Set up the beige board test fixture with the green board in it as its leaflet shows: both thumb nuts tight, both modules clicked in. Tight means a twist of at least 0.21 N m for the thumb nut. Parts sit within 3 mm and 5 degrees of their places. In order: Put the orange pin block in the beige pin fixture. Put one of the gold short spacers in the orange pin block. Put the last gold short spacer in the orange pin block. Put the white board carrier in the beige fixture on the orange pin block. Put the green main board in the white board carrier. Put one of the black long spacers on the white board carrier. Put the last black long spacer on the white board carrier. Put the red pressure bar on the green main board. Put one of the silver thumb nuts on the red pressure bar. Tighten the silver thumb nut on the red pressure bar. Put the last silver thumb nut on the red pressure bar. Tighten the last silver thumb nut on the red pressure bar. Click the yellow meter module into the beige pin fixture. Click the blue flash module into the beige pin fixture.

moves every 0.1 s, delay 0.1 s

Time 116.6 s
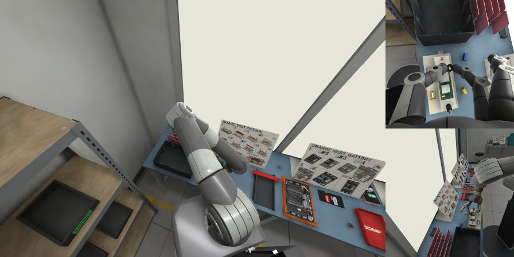C549 R529726361456582536552491585010t500483675i530595676m500516677r470599675e487606359

R483509502499500507500
R492506501
hold
R500500500500500501500
hold
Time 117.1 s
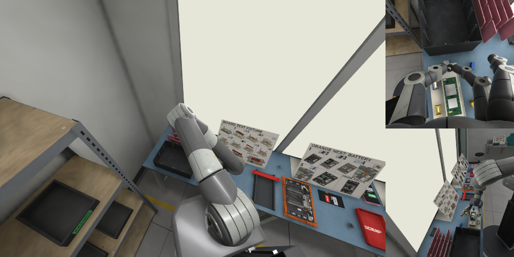C549 R522729361449579534553497585010t500483675i530595676m500516677r470599675e487608360

hold
R501504499
R501507498
R500508499
R500508500
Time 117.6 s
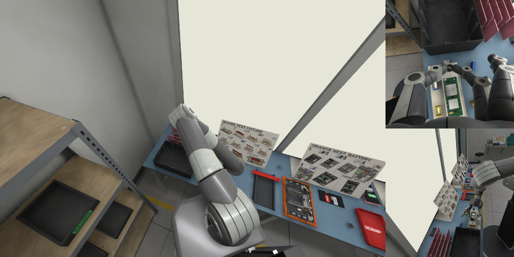C549 R522731361449579534553497585010t500483675i530595676m500516677r470599675e489609361

R500507500
R500507499
R500510499
R500514500
R500516500
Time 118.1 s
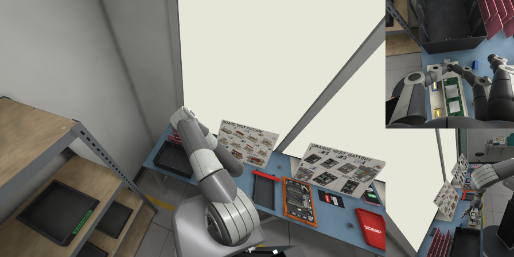C549 R522736361448579534553497585010t500483675i530595676m500516677r470599675e490613361

R500516500
R500513500
R500508500
R500504500
hold
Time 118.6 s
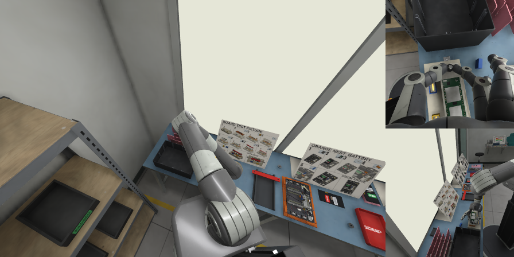C549 R522743361448579534553497585010t500483675i530595676m500516677r470599675e491620362

hold
R500500500t500522490m500466482
R500501500t500508497m500487495
Rt500499500m500501500
Rt500498500m500502500
Rt500497500m500502500
Rt500496500m500503500
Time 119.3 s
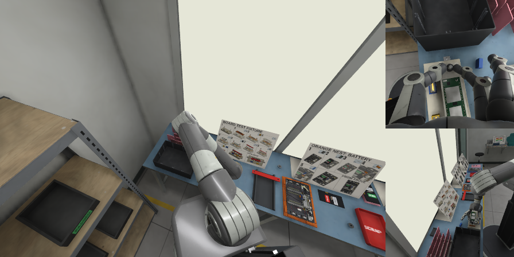C549 R522743361449579534553497585014t500481675i530595676m500518678r470599675e491620362

Rt500493500i500514493m500506500r500512492
Ri500520489m500505500r500519488
Ri500520488r500519487
Ri500516489r500513490
Ri500510492m500501500r500506495
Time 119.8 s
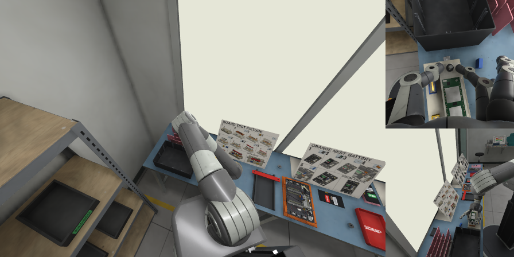C549 R522743361449579534553497585027t500474676i530613666m500524678r470617664e491620362

Rt500490504i500501499m500510503r500500499
Rt500469508i500488509m500529506r500492506
Rt500448504i500476515m500551503r500480513
Rt500445496i500474514m500552497r500474514
Rt500462493i500481509m500533495r500480510
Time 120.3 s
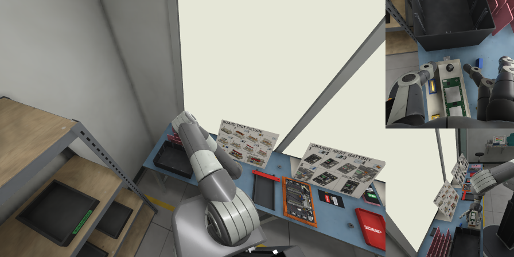C549 R522743361449579534553497585084t500447683i530609669m500553684r470611668e491621362

Rt500479494m500518495r500489505
Rt500490497
hold
Rt500502499i500495500m500497499r500495500
Rt500512500i500487501m500488500r500488500
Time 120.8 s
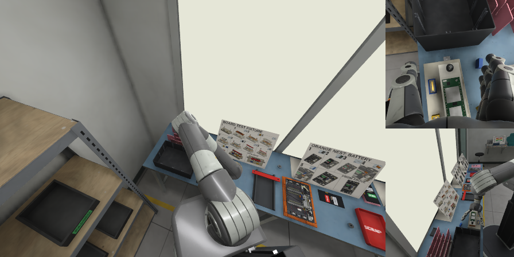C549 R522743361449579534553497585153t500407676i530591678m500590678r470591678e491620362

Ri500488500m500488500r500489500
Rt500509499i500489500m500489500r500489500
Rt500507499i500496500m500496500r500496500
Ri500497500m500497500r500497500
Rt500499501i500498500
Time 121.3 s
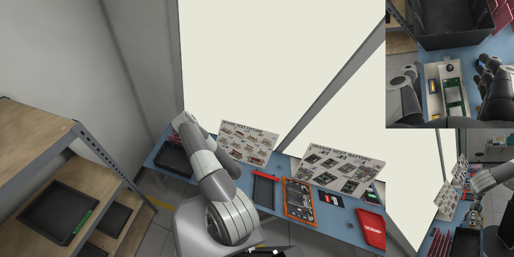C549 R522743361449579534553497585130t500422676i530575678m500574678r470575679e491620362

Rt500509503i500491501m500491501r500492501
Rt500501500i500499500m500499500r500500499
Rt500513501i500494501m500494501r500495501
R502499500500500499500t500499498i500499499m500499499r500499499
R508495500500501496500t500506498i500497499m500497499r500491499
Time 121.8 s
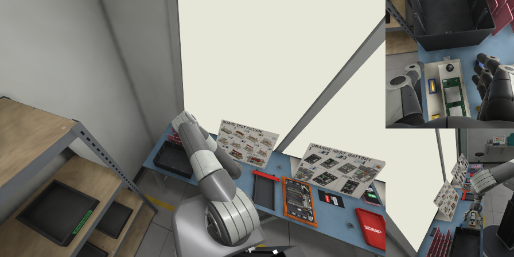C549 R522743361449579534553497585119t500428678i530570679m500570679r470571679e491620362

R516490500500502493500t500507498i500494499m500495499r500490499e488493496
R526485501499503489500t500509499i500489500m500489500r500489500e484492492
R534482501499504486500t500508500i500488500m500488500r500487500
R541481502499505485500t500507500i500488500m500488500r500488500
R545482502500506485500t500506500i500488500m500488500r500488500
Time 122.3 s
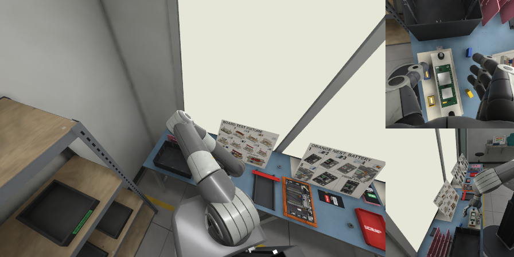C549 R534737361464586536555489583098t500437676i530558678m500558678r470557678e485617359

R548485502501506486500t500507500i500488500m500488500r500488500
R550487502501506487500t500508500i500488500m500488500r500488500
R550491501501506488500t500509500i500488500m500488500r500488500e508512504
R551495501502505489500t500511500i500495500m500490500r500495500e514518506
R551498500501502489500t500512500i500495500m500495500r500495500e518519507
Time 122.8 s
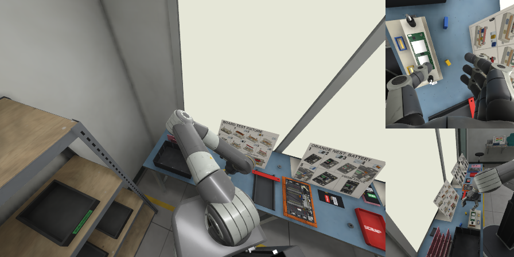C549 R561730363490591539560474576070t500447676i530540678m500540678r470538678e486618360

R551499499500500489500t500512500i500496500m500497500e518521507
R551501498498498488500t500502500i500498500r500498500e519521506
R551504497496495488500t500509498i500493499m500493499r500494499e519522506
R551505497494493489500t500504500i500498500m500499500r500499500e521524505
R552506496491493490500t500508498i500497499m500497499r500497499e523524504
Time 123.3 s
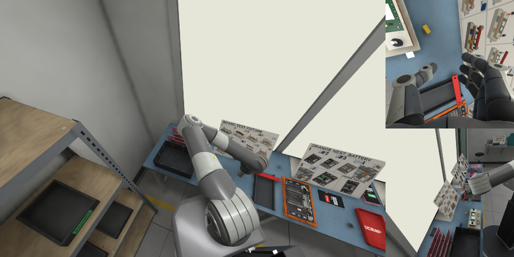C549 R590730362507592537551464578051t500459676i530534678m500533678r470533678e497628364

R552506496489493493500t500515497i500493499m500494499r500494499
R551507496488493497500t500501500i500502500m500502500r500502500
R552508496487494501500r500504501
R551509495486496504500t500494502e554510503
R545512495486498506500e554511499
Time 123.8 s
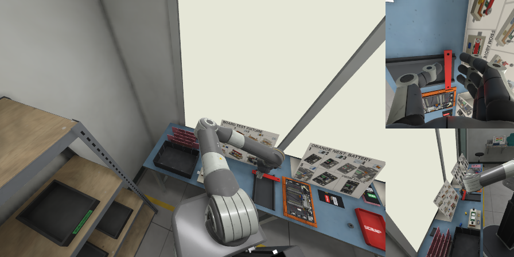C549 R619734360511598519537478590041t500468675i530532677m500531678r470531678e519637367

R537515497488499507500e549510496
R525515498492499505500e535513494
R512514498496500502500e518512495
R503509500
R500503500
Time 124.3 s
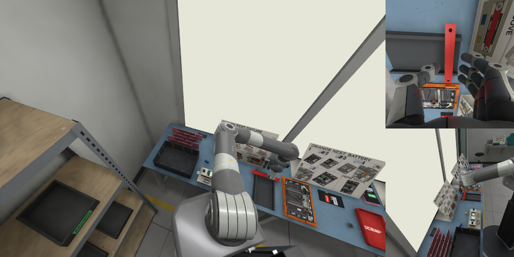C549 R635742358500600500536500593045t500465676i530534678m500533678r470533678e541643366

hold
hold
hold
R500510500500499500500
R500520499
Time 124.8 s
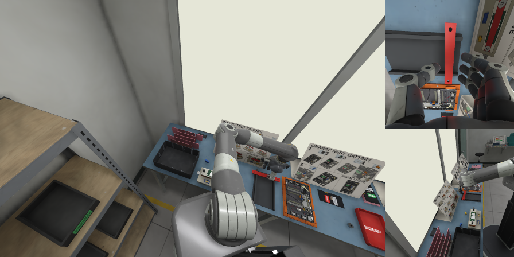C549 R636743358500600500536500593045t500465676i530534678m500533678r470533678e542644365

R500521499
R500517500
R500514500e502512496
R500512499
R500507500
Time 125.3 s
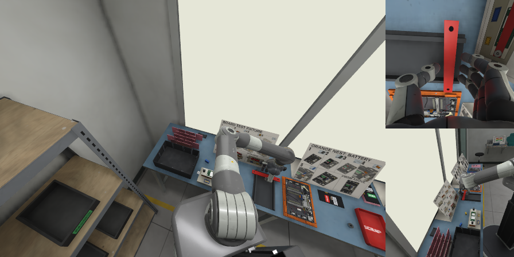C549 R636753357500600500535500594045t500465676i530534678m500533678r470533678e543650363

hold
hold
R500500500t500504500i500497500m500497500r500496500
R500501500500499501500t500512500i500489500m500489500r500488500
Rt500512500m500489500r500488500
R500500500500500500500t500512500i500489500m500489500r500489500
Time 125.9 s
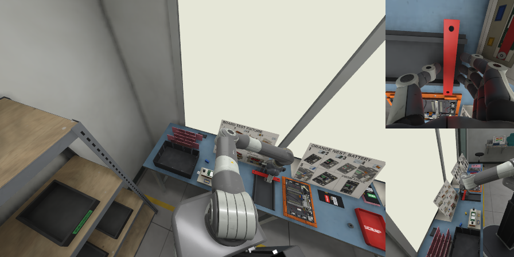C549 R636755357500600500534500594038t500469676i530530678m500530678r470529678e544651363

Rt500505500i500496500m500496500r500495500
Rt500505498i500499500r500497499
Rt500517493i500493497m500493497r500491496
Rt500528487i500487495m500487495r500485494
Rt500530485i500484494m500484494r500483493
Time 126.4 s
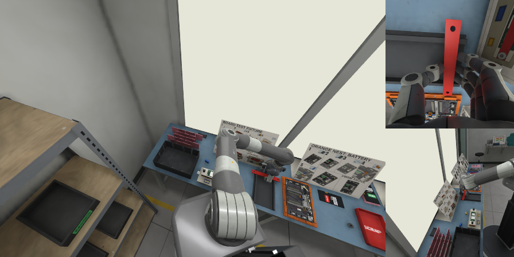C549 R636755358500600500534500594024t500476676i530523678m500523678r470522678e544651363

Rt500530486r500483494
Ri500484494m500484494
hold
R499498500
R496490500
R491482500500501500500
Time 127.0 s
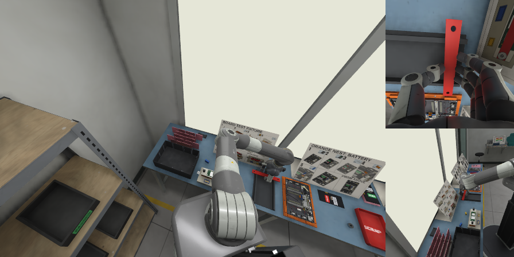C549 R636755357500600500534500594022t500477675i530523678m500522678r470521678e544651363

R480478500501502501500
R469477501e471484508
R460480501500502501500e462487506
R454483501500502502500e459486504
R452485501501502502500
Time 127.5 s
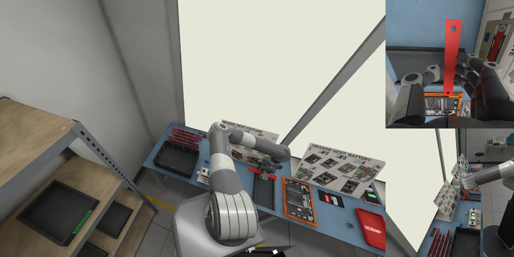C549 R623743358499600501537499593022t500477675i530523678m500522678r470521678e530642367

R452487500
R452487500500501500500e453485496
R452486501e451488492
R451487500e452488489
R451488500e452487486
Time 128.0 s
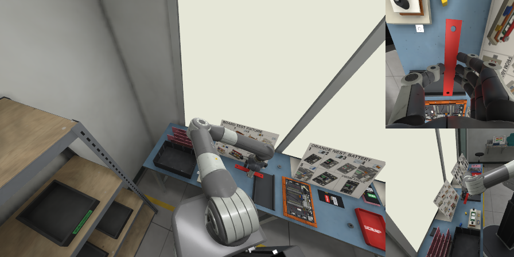C549 R596736358499600503539497592022t500477675i530523678m500522678r470521678e503635365

R452489500498500501500
R452490500497500501500
R451491499496500500500e453487475
R451492498497499500500e454490471
R451494497498498501500e456490469
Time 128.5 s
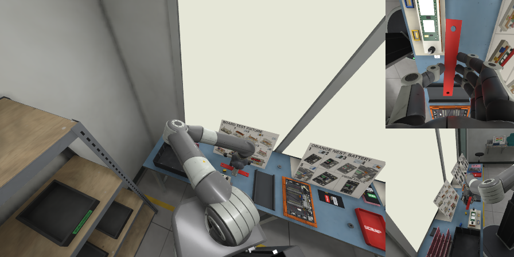C549 R569729358500600500539500592022t500477675i530523678m500522678r470521678e476627354

R452496496499497501500e458491466
R456500496500497500500
R463505496501498500500
R476509497501498500500
R487511499
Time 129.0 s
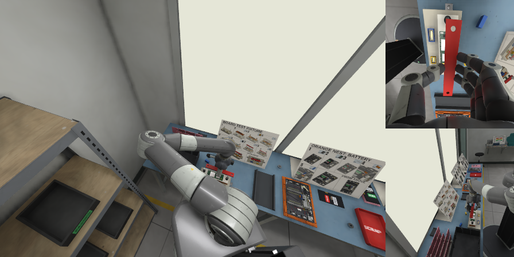C549 R544728356501600499535501594022t500477675i530523678m500522678r470521678e454624335

R495508500
hold
hold
hold
hold
R500503499503499500500
